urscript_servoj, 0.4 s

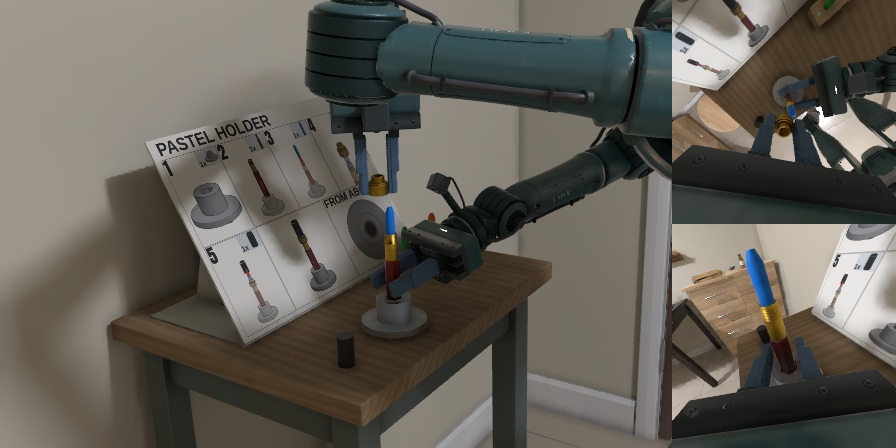R joints 36 39 -71 107 -147 10 14, 454 22 65, 48 84 -26, 87 -50 0, 32. L joints 98 17 -92 89 -82 90 8, 462 22 202, 0 0 -100, -89 -45 0, 25. Torso joints 387. Base. Camera 29 966 484, 44 -84 -31, -89 -45 -6
servoj([0.6285, 0.6809, -1.2356, 1.8624, -2.5668, 0.1753, 0.2477]) # right
rq_move(181) # right
servoj([1.7125, 0.3020, -1.6038, 1.5565, -1.4364, 1.5766, 0.1480]) # left
rq_move(196) # left
set_torso([0.387])
set_base([0.000, 0.000, 0.0000])

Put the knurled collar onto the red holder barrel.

servoj([1.7127, 0.2948, -1.6174, 1.5674, -1.4297, 1.5659, 0.4586]) # left
rq_move(202) # left
